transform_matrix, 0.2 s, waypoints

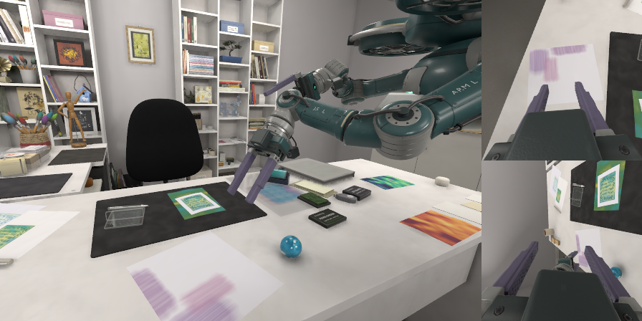R 463 83 313, 64 61 -46, -38 -27 -88, 80. L 476 310 151, 30 57 -76, 88 -47 0, 45. Camera 332 750 348, 31 -91 -27, -94 -33 3
right matrix: 0.667 -0.384 0.639 0.463 -0.742 -0.267 0.614 0.083 -0.065 -0.884 -0.463 0.313; gripper: 0.080
left matrix: 0.358 0.883 0.303 0.476 0.676 -0.469 0.569 0.310 0.644 0.001 -0.765 0.151; gripper: 0.045

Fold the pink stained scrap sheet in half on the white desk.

right matrix: 0.666 -0.385 0.639 0.463 -0.743 -0.267 0.614 0.083 -0.066 -0.883 -0.464 0.290
left matrix: 0.358 0.883 0.303 0.476 0.676 -0.469 0.569 0.310 0.644 0.001 -0.765 0.129
